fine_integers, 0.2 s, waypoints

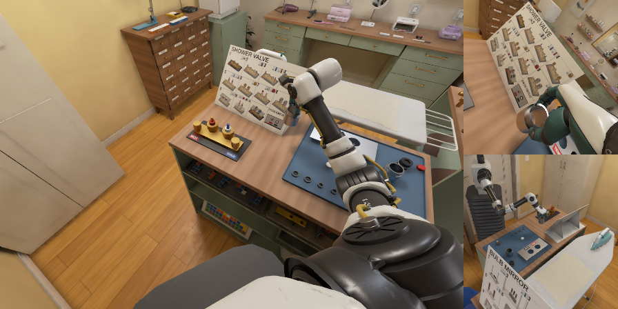R 505 -512 186, 0 0 -100, 87 -49 0, 46, tips 16 15 125, 24 75 125, 6 76 126, -10 43 56, -22 42 51. Base. Head -25 50. Camera 65 -39 643, 57 -27 -77, -42 -91 0
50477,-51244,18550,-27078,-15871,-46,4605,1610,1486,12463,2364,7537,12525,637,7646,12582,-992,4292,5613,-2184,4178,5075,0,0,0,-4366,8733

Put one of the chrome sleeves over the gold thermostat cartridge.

50478,-51246,18552,-27083,-15869,-53,3154,1771,3403,12155,2261,6599,12370,611,6572,12272,-1014,4240,5585,-2135,4138,5153,1038,564,2263,-4213,8704
